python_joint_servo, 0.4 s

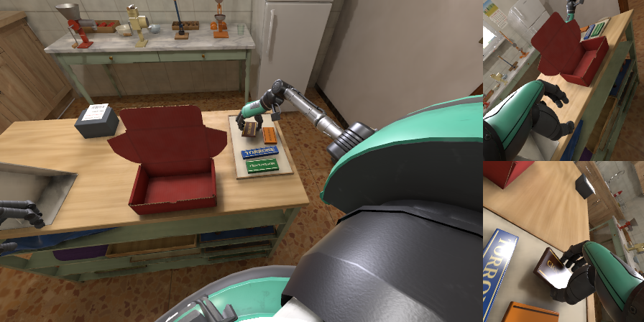R joints 37 45 -20 56 79 -63 -72, 569 -436 873, 14 -11 -98, 66 75 1, 51, tips 15 11 125, 22 79 126, 4 76 125, -13 72 122, -28 74 109. L joints 14 59 -10 111 90 -68 -41, 437 242 997, 6 -12 -99, -47 87 -13, 36, tips 15 -22 124, 24 -72 126, 6 -72 125, -10 -40 66, -21 -39 60. Torso joints 338. Base. Head -35 48. Camera 83 -45 1391, 52 -38 -77, -57 -82 2
right.servo_j([0.645, 0.780, -0.343, 0.983, 1.374, -1.093, -1.253])
right.gripper.move(0.051)
right.move_thumb(0.015, 0.011, 0.125)
right.move_index(0.022, 0.079, 0.126)
right.move_middle(0.004, 0.076, 0.125)
right.move_ring(-0.013, 0.072, 0.122)
right.move_little(-0.028, 0.074, 0.109)
left.servo_j([0.246, 1.027, -0.177, 1.933, 1.576, -1.187, -0.710])
left.gripper.move(0.036)
left.move_thumb(0.015, -0.022, 0.124)
left.move_index(0.024, -0.072, 0.126)
left.move_middle(0.006, -0.072, 0.125)
left.move_ring(-0.010, -0.040, 0.066)
left.move_little(-0.021, -0.039, 0.060)
torso.move(0.338)
base.move(0.000, 0.000, 0.000)
head.move(-0.604, 0.838)

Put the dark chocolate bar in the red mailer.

right.servo_j([0.656, 0.818, -0.342, 1.061, 1.357, -1.139, -1.178])
right.gripper.move(0.037)
right.move_thumb(0.016, 0.025, 0.123)
right.move_index(0.021, 0.068, 0.124)
right.move_middle(0.004, 0.074, 0.124)
left.move_index(0.024, -0.073, 0.125)
left.move_middle(0.006, -0.073, 0.125)
